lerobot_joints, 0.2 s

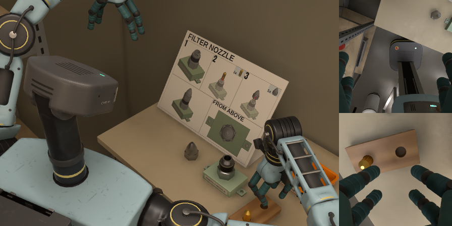R joints 87 82 -79 120 -88 96 -102, 396 -345 114, 2 -1 -100, 76 -65 2, 37, tips 18 -27 131, 19 27 131, -19 26 131, -19 -27 131. L joints 148 9 -129 45 -33 115 -61, 474 141 449, 0 0 -100, 0 -100 0, 112, tips 19 66 131, 19 -66 131, -19 -66 131, -19 66 131. Torso joints 659. Base. Camera -373 -413 992, 70 33 -64, 43 -90 0
{"right_j1.pos": 86.7, "right_j2.pos": 82.5, "right_j3.pos": -79.3, "right_j4.pos": 120.3, "right_j5.pos": -87.9, "right_j6.pos": 96.2, "right_j7.pos": -102.0, "right_grip.pos": 33, "right_thumb_x.pos": 18.2, "right_thumb_y.pos": -26.6, "right_thumb_z.pos": 131.3, "right_index_x.pos": 18.6, "right_index_y.pos": 26.6, "right_index_z.pos": 130.7, "right_middle_x.pos": -18.6, "right_middle_y.pos": 26.1, "right_middle_z.pos": 130.9, "right_ring_x.pos": -18.6, "right_ring_y.pos": -26.6, "right_ring_z.pos": 131.2, "left_j1.pos": 147.7, "left_j2.pos": 8.8, "left_j3.pos": -128.9, "left_j4.pos": 44.8, "left_j5.pos": -33.3, "left_j6.pos": 115.3, "left_j7.pos": -61.2, "left_grip.pos": 100, "left_thumb_x.pos": 18.6, "left_thumb_y.pos": 66.1, "left_thumb_z.pos": 131.0, "left_index_x.pos": 18.6, "left_index_y.pos": -66.1, "left_index_z.pos": 131.0, "left_middle_x.pos": -18.6, "left_middle_y.pos": -66.1, "left_middle_z.pos": 131.0, "left_ring_x.pos": -18.6, "left_ring_y.pos": 66.1, "left_ring_z.pos": 131.0, "t1.pos": 658.7, "forward.pos": 0.0, "left.pos": 0.0, "turn_left.pos": 0.0}

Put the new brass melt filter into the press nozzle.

{"right_j1.pos": 84.5, "right_j2.pos": 88.6, "right_j3.pos": -79.8, "right_j4.pos": 132.0, "right_j5.pos": -87.3, "right_j6.pos": 93.5, "right_j7.pos": -96.3, "right_grip.pos": 33, "right_thumb_x.pos": 18.2, "right_thumb_y.pos": -26.6, "right_thumb_z.pos": 131.3, "right_index_x.pos": 18.6, "right_index_y.pos": 26.7, "right_index_z.pos": 130.6, "right_middle_x.pos": -18.6, "right_middle_y.pos": 25.7, "right_middle_z.pos": 130.9, "right_ring_x.pos": -18.6, "right_ring_y.pos": -25.8, "right_ring_z.pos": 131.4, "left_j1.pos": 147.6, "left_j2.pos": 8.7, "left_j3.pos": -128.9, "left_j4.pos": 44.7, "left_j5.pos": -33.4, "left_j6.pos": 115.2, "left_j7.pos": -61.3, "left_grip.pos": 100, "left_thumb_x.pos": 18.6, "left_thumb_y.pos": 66.1, "left_thumb_z.pos": 131.0, "left_index_x.pos": 18.6, "left_index_y.pos": -66.1, "left_index_z.pos": 131.0, "left_middle_x.pos": -18.6, "left_middle_y.pos": -66.1, "left_middle_z.pos": 131.0, "left_ring_x.pos": -18.6, "left_ring_y.pos": 66.1, "left_ring_z.pos": 131.0, "t1.pos": 658.7, "forward.pos": -0.1, "left.pos": 0.0, "turn_left.pos": 0.0}
